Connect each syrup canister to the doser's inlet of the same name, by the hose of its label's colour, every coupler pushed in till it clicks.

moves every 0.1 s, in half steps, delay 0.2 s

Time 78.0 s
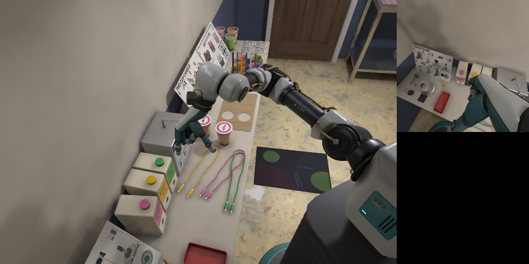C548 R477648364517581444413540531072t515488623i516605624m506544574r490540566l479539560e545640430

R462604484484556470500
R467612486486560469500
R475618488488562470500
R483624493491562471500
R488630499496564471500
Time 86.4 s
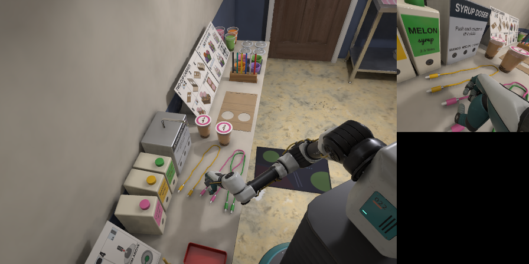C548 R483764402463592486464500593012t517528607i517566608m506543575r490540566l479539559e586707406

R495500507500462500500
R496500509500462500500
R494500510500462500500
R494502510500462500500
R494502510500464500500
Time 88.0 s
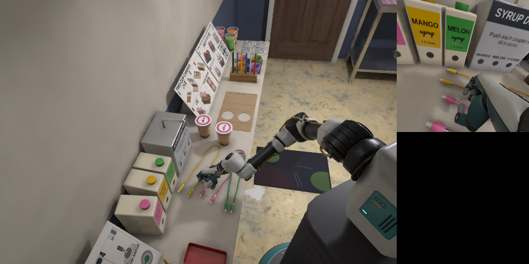C548 R479767404476591467419500559012t517528607i517566608m506543575r490540566l479539559e584694420

R491520484
R494514489
R499510494
R500504496
hold
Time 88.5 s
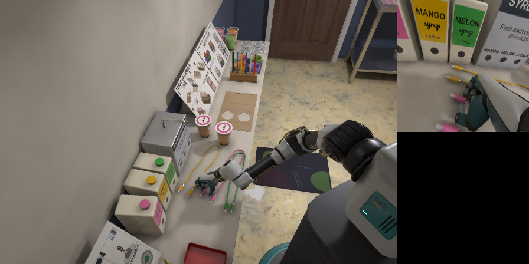C548 R477774400476591467420500560012t517528607i517566608m506543575r490540566l479539559e583702412

hold
Rt500505500i500495500
hold
Ri500495500
Ri501494500
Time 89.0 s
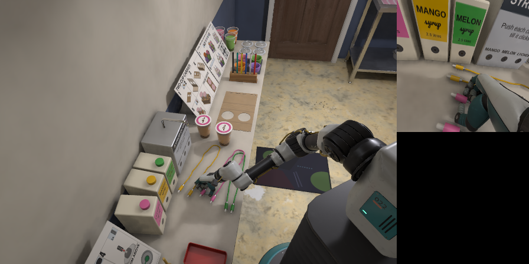C548 R477774400476591467420500560009t517530607i518564608m506543574r490540566l479539559e583702412

Rt500496500
R499490498t501500498i501496498m500500499r500500499
R501480497t501509495i502491494m500500497r500500497l500500498
R499462498t502518491i503487490l500500497
R500452500t501512495i501491495m500500497r500500497
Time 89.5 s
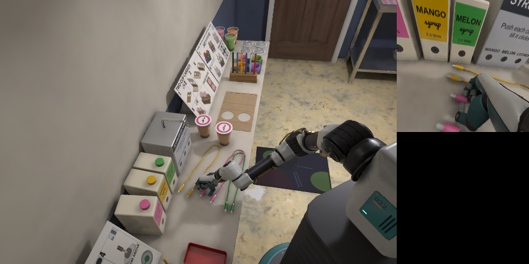C548 R477772400476591467420500560005t518532606i519558607m506543573r490540565l479539559e583701413

R499454498t501508497i501493497m500500497r500500497l501500497
R501464497m500500497r500500497
R501478497i502492496m500500497r500500497l501501498
Rm500500497r500500497l500500498
hold
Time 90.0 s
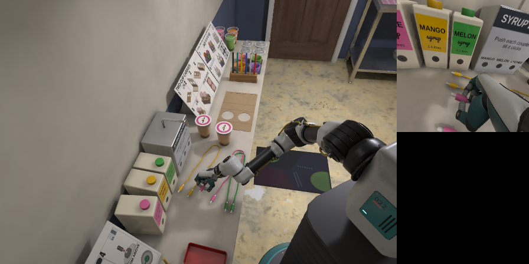C548 R477763400476591467420500560003t518534606i518559608m506543569r490540561l479539555e582693421

Rm500500497r500501497l500500498
hold
Rm500500497l500501499
hold
R499496498m500501498r499501499l500501499
Re497500506
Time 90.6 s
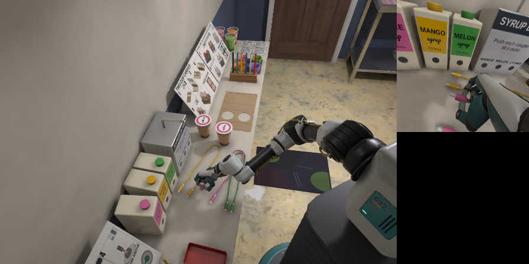C548 R477763400476591467420500560003t518534606i519559608m506544564r491541557l479540552e582693421

Re492498515
Rm500501500r500502499l500501499e490498524
Re488494525
R499496498e488494520
Re491496514
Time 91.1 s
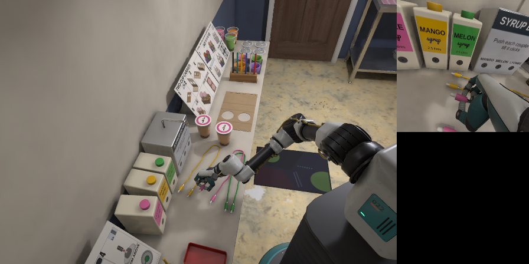C548 R477763400476591467420500560004t518534606i519559608m506545563r490543556l478542551e581692425

hold
hold
hold
hold
hold
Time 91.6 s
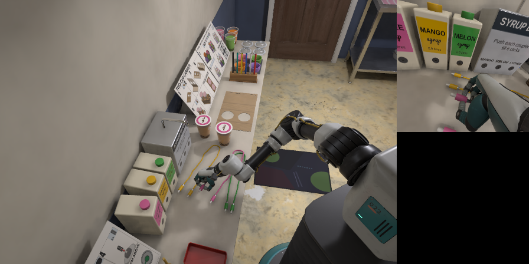C548 R477763400476591467420500560004t518534606i519559608m506545563r490543556l478542551e580691427

hold
R500494504502506499500
R500490516501512502500
R500486530501520502500
R500484543500528500500
R499480548500534500500
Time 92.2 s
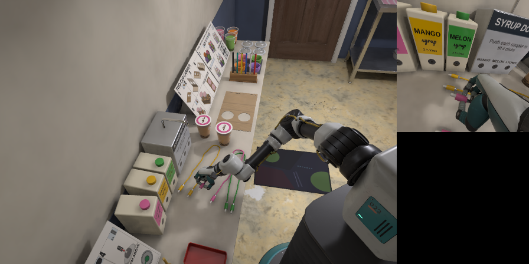C548 R477761404472591470425500567004t518534606i519559608m506545563r490543556l478542551e579689428

R498480551501536502500
R499482553501536502500
R500484555501536502500
R501488556501536502500
R500490559500536500500
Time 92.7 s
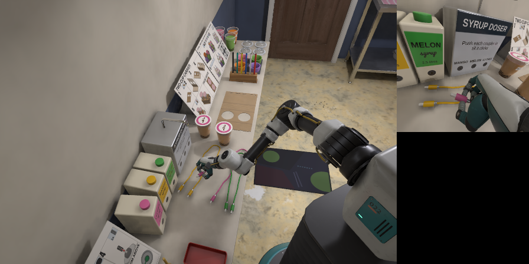C548 R476757419463591480451499587004t518534606i519559608m506545563r490543556l478542551e575680433

R500494559500536500500
R499496562501538502500
R499496562501536502500
R498496560500536500500t502508497i501490495
R499496562501536502500t502507497i501491495
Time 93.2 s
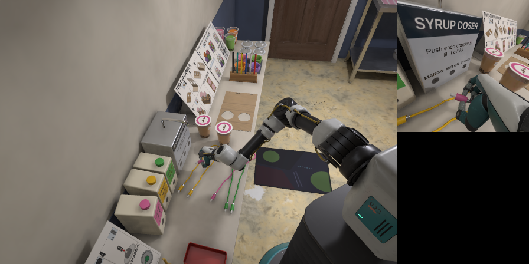C548 R476756438457590495486499599004t518534606i519559608m506545563r490543556l478542551e572679433

R501498565501536502500
R500500568501536502500
R499500569501536502500
R495504566501534502500t501509496i501490494
R491510559501528502500t501511495i501488493
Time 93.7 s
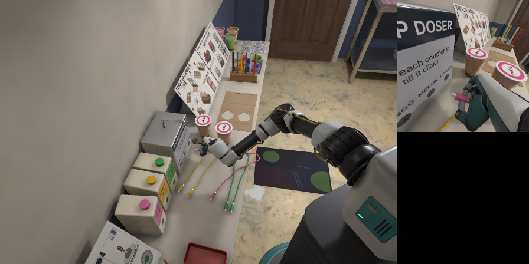C548 R476757455456590508516499599004t519534606i519559608m506545563r490543556l478542551e569685428

R483518543500520500500t501513494i502487492
R475524525500512500500t501515493i503485491
R472524511t502516492i504484490
R475520504t502518490i503482488
R483510502
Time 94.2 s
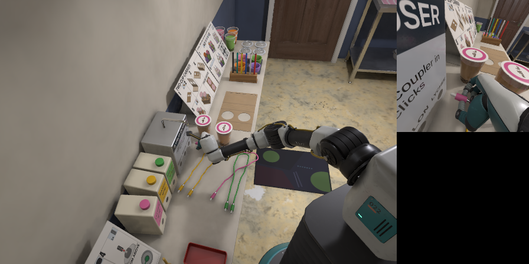C548 R471763467458590514532500595003t518534606i519558608m506545563r490543556l478542551e559698416

R493502499
R498498496t502514493i503486491
R501496497t502509496i502490494m500500499r500501499
Rt501507497i501492495
hold
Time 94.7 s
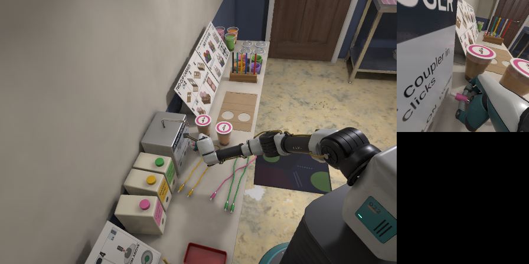C548 R468765467458589515532500595003t519534606i518558607m506545563r490543556l478542550e555700411

hold
hold
hold
R504494498
Rm500500501r500499500
R502494499
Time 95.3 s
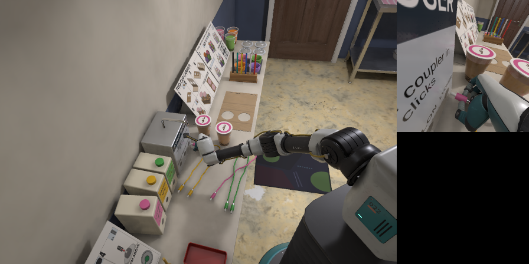C548 R468765467458589515532500595004t519534606i518559607m506545562r490544555l478542550e555700411

hold
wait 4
R501496497500498500500
R498494496500494500500
R495494498500490500500
R492494498500490500500
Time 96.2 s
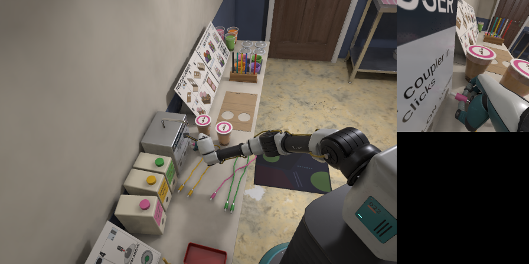C548 R468765467457589514530500595004t519534606i518559607m506545563r490543555l478542550e555700412

R492496498500492500500
R492496498
R495496498
R495492498501502502500
R495490498
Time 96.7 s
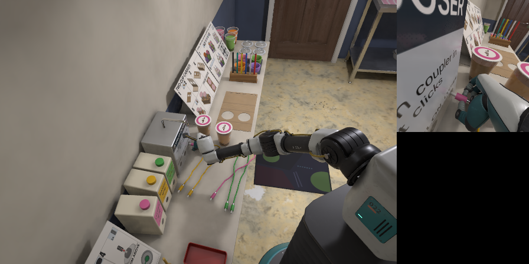C548 R466765467457589511525500597004t519534606i518559607m506545563r490543555l478542550e554699411

R495490498502502504500
R496490497t500509496i502489494
R496492497501502502500t501511495i503487493
Rt501513494i503486492
Rt502515492i503484490
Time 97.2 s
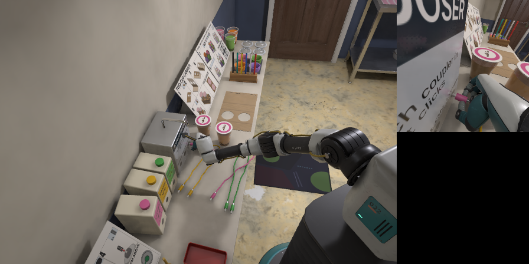C548 R465764468455589513527499596003t518534606i519559607m506545563r490543555l478542550e553700410

Rt501517491i500482488
Rt502518490
hold
R498492496
R495492496501500502500
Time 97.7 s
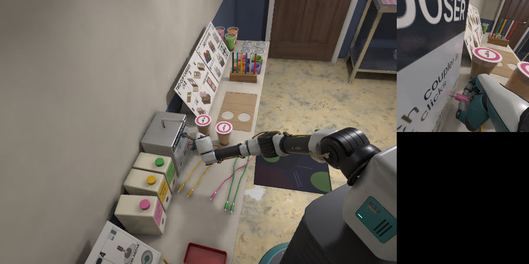C548 R465764468455589513527499596003t518534606i519559607m506545563r490543555l478542550e553700410

R491492496
R488494495500502504500
R488492495
R486492494502500504500
R484492495502500504500
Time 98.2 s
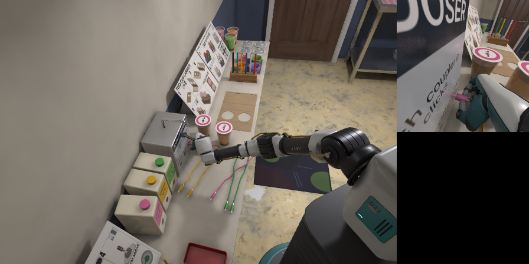C548 R464764468454588514529500596003t517535605i519559607m506545563r490543555l478542550e551700409

R481492494500500504500
R479490495500500504500
R481490494502500504500
R480490493502500504500
R477490492500500504500t504516492i504481488
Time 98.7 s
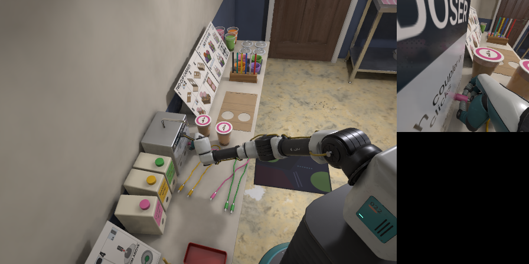C548 R462764468452586516531500595002t516535605i518559607m506545563r490543555l478542550e549700406

Rt504517491
hold
hold
R484490491
R487490489i504481489r499500500
R487490489t504511495i503486492m500499502r500499502l500499501
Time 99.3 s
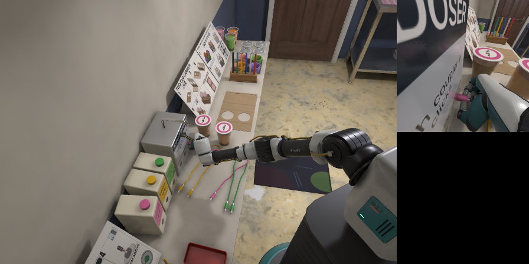C548 R462764468451586516532500595002t516536605i518560607m506545563r490543555l478542550e548701405

R487490489t502500500i500498498m500498507r500499504l501498505
Rt501493501i499507500m500500508r500498508l501497506
Rt501490502i499507500m500501507r500499506l501499507
Rt500490502i499505500m500500506r500499504
Rt501495501i500503500m500500503r500500504
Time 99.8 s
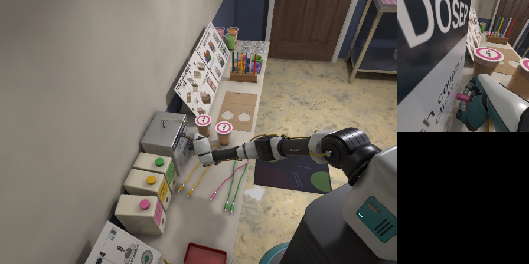C548 R460763467451586516531500595010t517531606i517567608m506545570r490541562l479539556e548700406

Rt500499500m500500503r500500505l500500502
Rm500500503r500500505
R496494497i500498500m500499503r500499505
R497490499
R502488499m500499503
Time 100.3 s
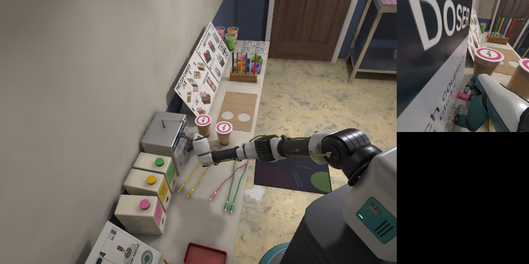C548 R460762467451586516531500595016t517526606i517570608m506544574r490540568l479539560e549700406

R507484496r500500499
R518474495m499500500r500501497
R529466491501496497500m500501498r500501496
R540466478499494494500m500500499r500500498
R549474460498494492500m500500499r500500499
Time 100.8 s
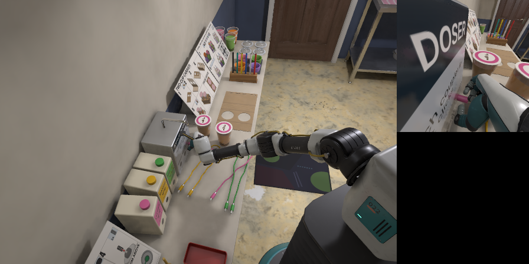C548 R463758466451586515530500596015t517526606i517568608m506543575r490540567l479539560e555698414

R553484438497492490500
R555492416498492488500t500499500i500501500
R553496405498492488500
R552498404497492490500
R552500404497492490500
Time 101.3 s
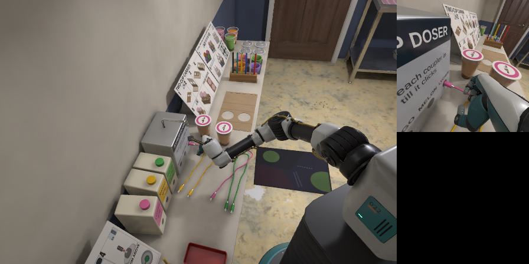C548 R477755449458590511523499597015t517526606i517569608m506543575r490540566l479539560e568688426

R553500405497494490500
R553498405497494490500
R552498404499492489500
R552500404499492489500
R550502407497492490500
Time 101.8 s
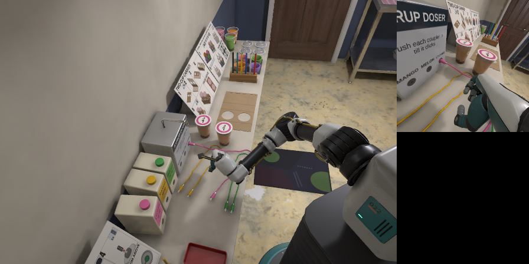C548 R493755421466594507515499599016t517525606i517569608m506543575r490540566l479539560e577695423

R545506414498494492500
R540510426499496494500
R535516434499496494500
R530520443499496494500
R528522446499496494500
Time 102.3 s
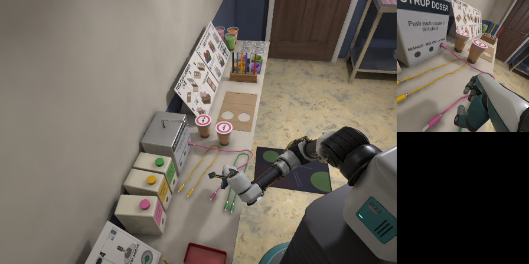C548 R503757402472596504511499599016t517525606i517569608m506543575r490540566l479539560e588714404

R525520450500496496500
R518516461499496498500
R512510475499498498500
R505504488
hold
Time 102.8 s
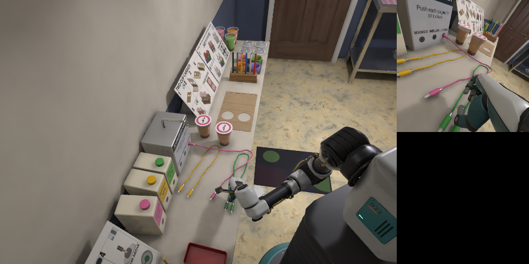C548 R509762391475597502508500600016t517525606i517569608m506543575r490540566l479539560e595721389

hold
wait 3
R499500498
hold
R498498496
hold
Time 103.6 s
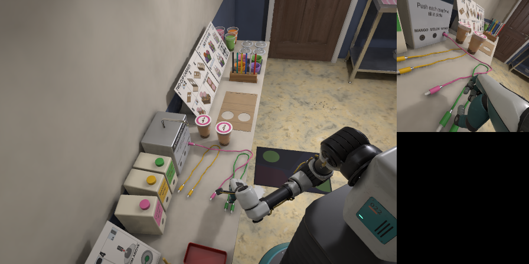C548 R509763391475597502508500600016t517525606i517569608m506543575r490540566l479539560e595722388

hold
R498500488499506498500
R497504477500514496500
R493506463499520494500
R491508455499524494500
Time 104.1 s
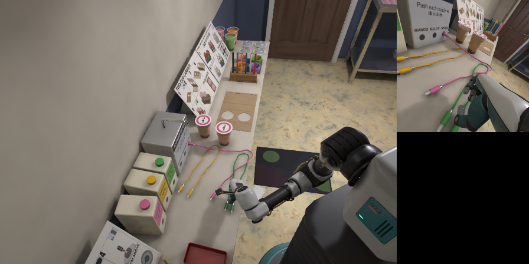C548 R509763389476597502511500599016t517525606i517569608m506543575r490540566l479539560e593723384

R492514459499522494500
R494520472500514496500
R498524483
R501526488
R499520494500500500500
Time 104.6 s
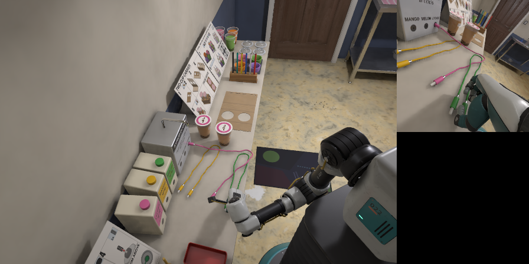C548 R507768380482598505528500596016t517525606i517569608m506543575r490540566l479539560e586727371

R500514496
R501510497
R499508498
R494502501
R486498503
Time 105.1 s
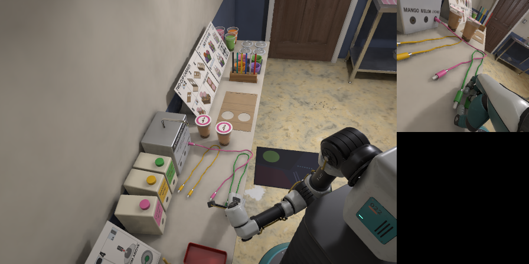C548 R507773379482598505528500596016t517525606i517569608m506543575r490540566l479539560e586727369

R480498504
R476498506t500496500i500503499
R476496506
R481496503
R493488499
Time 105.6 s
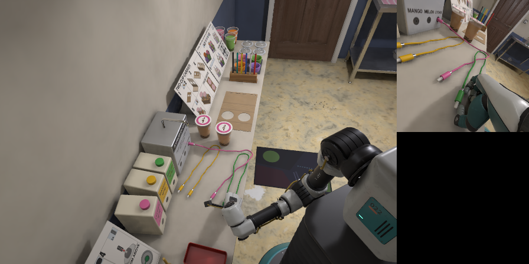C548 R502773381482598505528500596018t517524606i517570607m506543575r490540566l479539560e581726370

R504480498500496500500
R513466500499488503500
R516458500497478504500
R517464502497470504500t500503500i500497500m500500499r500500499l500500499
R515474503498464505500i500498501m501500500
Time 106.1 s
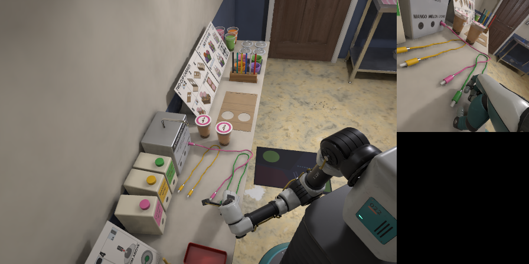C548 R502768381481598503522501598021t517522606i517572607m506543575r490540566l479539560e584726373

R513486502498462505500t500505499i500496499m500500499
R508492502497462506500t500502500i500498500m500500501
R508496502497462506500t500503499i500496499m500500499
R511496503497462506500t500501501i500499501m500500501r500500501l500500501
R509496504497464506500t500502499i500496499m500500499r500500499l501500500
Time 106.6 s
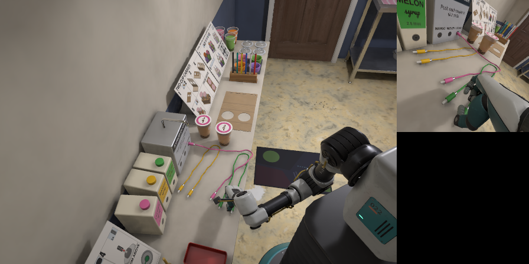C548 R505764382476597493488504599015t517526606i517568607m506543574r490540566l478539559e597723384

R509496504497462506500t500501501i500499501m500500501r500500501
R508496502497462506500t501502499i501497499m500500499r500500499
R510498501497462506500t500499501i500501501m500500501r500500501
R509500504497462506500t501500500
R509498504497462506500t500500501l500500501
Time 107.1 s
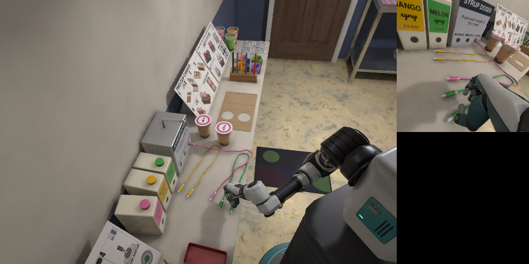C548 R508764383476595481451505587011t517529606i518565607m506543574r490540566l479539559e606713401

R508500502498462505500
R508502502498462505500
R508504502497464506500
R508504502497462506500
R508502502497462506500
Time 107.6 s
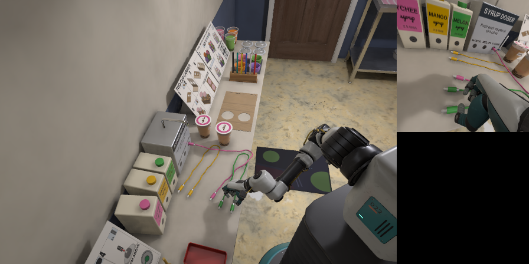C548 R510764384479593472426503567011t518529607i518566608m506543575r490540567l479539560e606696421

R508502502497464506500
R507502501497470504500
R504502498497478504500
R501500497499488503500
hold
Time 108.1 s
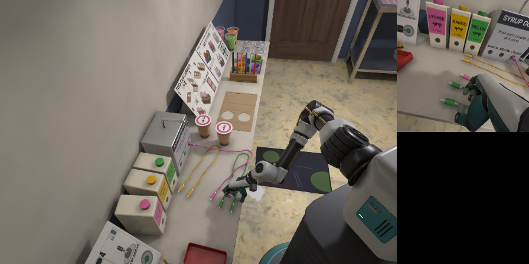C548 R512765385484592463408500540011t518529607i518566608m506543575r490540567l479539560e597680433

hold
hold
hold
R498498496
R497498495
hold
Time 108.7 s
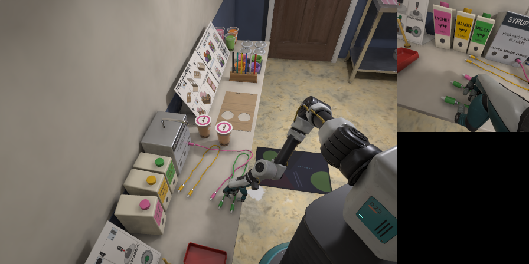C548 R513766385485591463407500537011t518529607i518566608m506543575r490540567l479539560e597679433

hold
hold
R495506491500502500500
R493514483
R493520474500504500500
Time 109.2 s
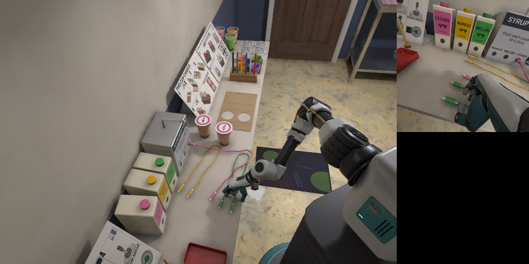C548 R512767384484591462407500538011t518529607i518566608m506543575r490540567l479539560e599682432

R491524471502504499500
R491524475502504499500
R495522482
R497516490
R499510494
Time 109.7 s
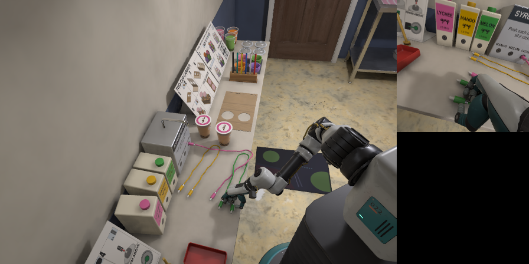C548 R510773379484592463408500540011t518529607i518566608m506543575r490540567l479539560e608699418

hold
hold
R499500498t500505500i500495500
hold
Ri501495500
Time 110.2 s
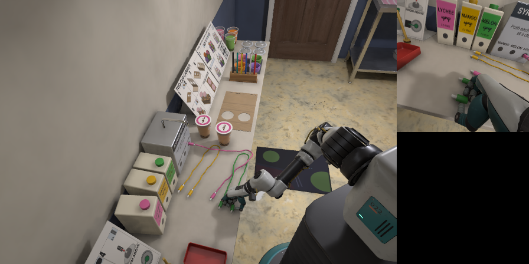C548 R510774378484592463408500540010t518529607i518565608m506543574r490540567l479539560e609700416

Rt500497500i501495500
Ri501495500
Rt500501498i500497498r500500499l500500499
Rt501510495i502491494m500500498r500500497l500500498
Rt502518491i503486490m500500497l500500497
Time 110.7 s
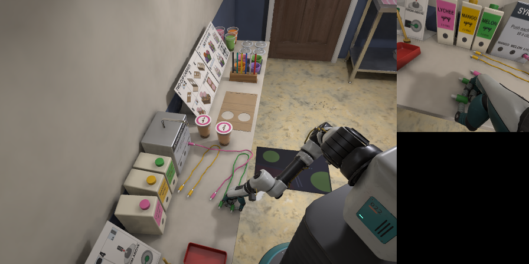C548 R510774378484592463408500540006t518530606i519559608m506543574r490540566l479539560e608700416

Rt502518491i503484490m500500497r500500497
Rt501515493i502486493m500500497r500500497l501501497
R499496498t501510496i502490496m500500497r500500497
R499490498t500507498i501492497m500500497r500500497l501501498
R498480496m500500497r500500497l500500498
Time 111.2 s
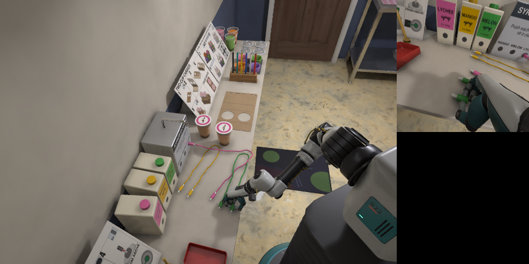C548 R510774379484592463408500540003t518534606i520558608m506543569r490540561l479540555e609700416

R498464496t501507496i501491495m500500497l500500498
R498450496m500500497r500501497l500500498
R500454496
R500466496m500501498l500501498
R500480496m500501498r499501498
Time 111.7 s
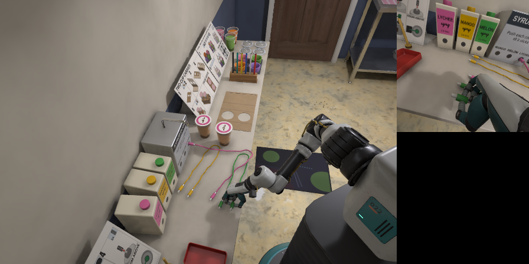C548 R510765378484592463408500540003t518533606i519558608m506543565r491541558l479540553e605692424

hold
R498498496m500501499r499501499l500501499
R498498496r500502499
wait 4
R491494500500506500500
R480486506498512501500
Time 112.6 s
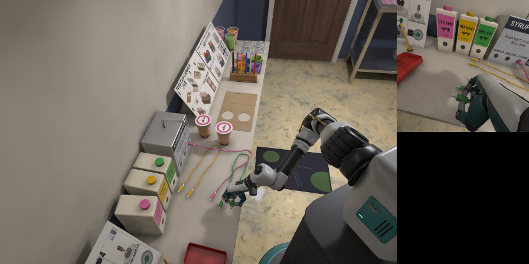C548 R510763378484592463408500540004t518533606i519558608m506545563r490543555l478542551e603689427

R466478514498522501500
R456472519500530500500
R448468521501534502500t500509496
R444468523501536502500t501511495i502489494
R445472529500538500500t501513493i502487492
